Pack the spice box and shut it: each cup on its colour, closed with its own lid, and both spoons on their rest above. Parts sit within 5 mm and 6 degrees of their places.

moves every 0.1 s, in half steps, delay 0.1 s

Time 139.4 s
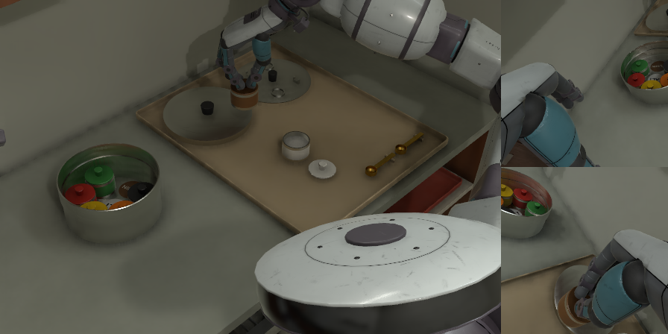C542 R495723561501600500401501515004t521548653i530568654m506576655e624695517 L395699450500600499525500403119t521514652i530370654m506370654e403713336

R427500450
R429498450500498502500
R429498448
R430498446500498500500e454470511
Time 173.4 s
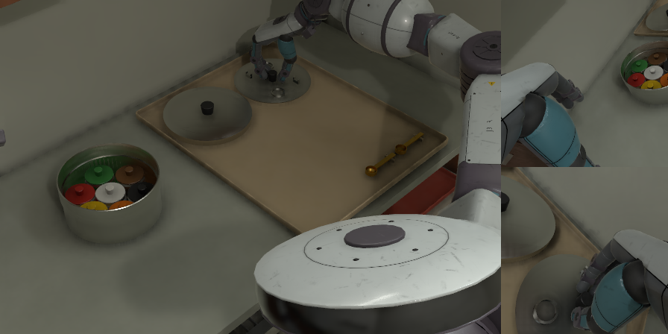C542 R513758618500600500410500544022t522536653i530578655m506579654e607691522 L395699450500600500525500403119t521514652i530370654m506370654e403714336

Rt500503500i500494500m500495500
Rt500504500i500500499m500495500
Rt500499500i500501499m500495500
Rm500495500
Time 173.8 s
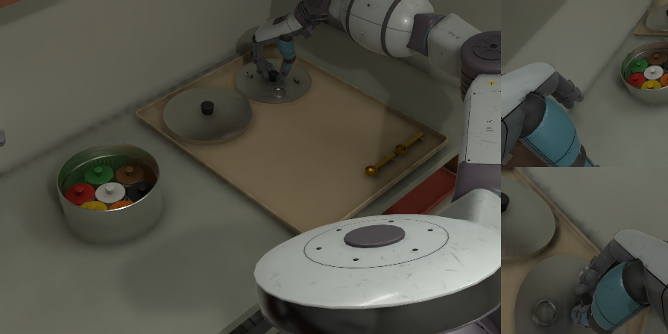C542 R513758618500600500410500544015t522539653i530574655m506573655e607691522 L395699450500600500525500403119t521514652i530370654m506370654e403714336

Rt500501500i500499500m500500499
Rt500510498i500495499m500499499
Rt501514497i500492498m500498498
Rt501511497i500493498
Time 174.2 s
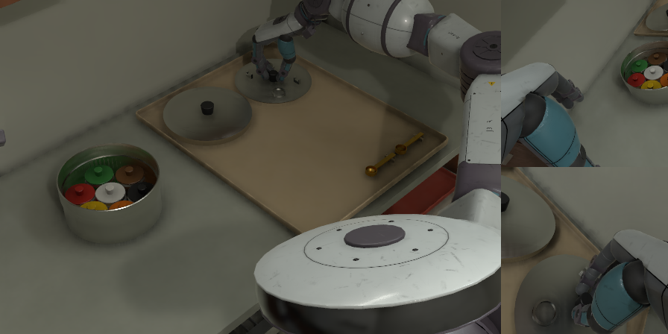C542 R513758618500600500410500544013t522540653i530574654m505572654e608691522 L395699450500600500525500403119t521514652i530370654m506370654e403714336

Rt501511496i500492497m501495498
Rt501513496i499491497
hold
hold
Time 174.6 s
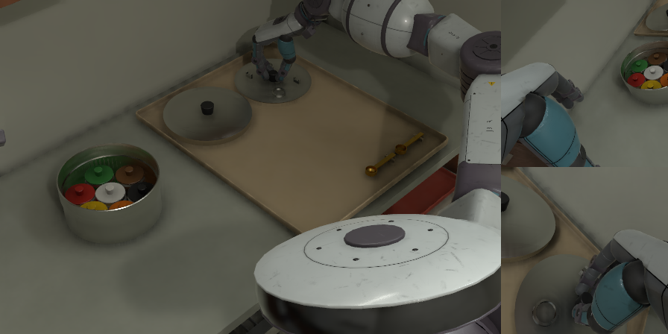C542 R513758618500600500410500544011t522541653i530573654m506571654e608691522 L395699450500600500525500403119t521514652i530370654m506370654e403714336

R500494500t501514496i500491497
R500486500
R500476500
R500468500t501515496i499490497m500495498
